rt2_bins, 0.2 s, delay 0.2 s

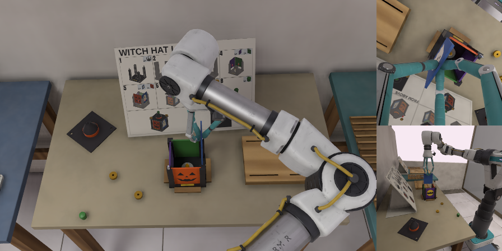R 532 -262 209, -5 -2 -100, -3 100 -2, 0, tips 0 -8 199, 4 4 198, -4 3 199. Base. Camera 8 -271 1048, 55 4 -83, 1 -100 -4

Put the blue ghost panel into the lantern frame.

0 129 128 125 128 128 128 220 128 128 128 128 128 128 128 128 128 128 128 128
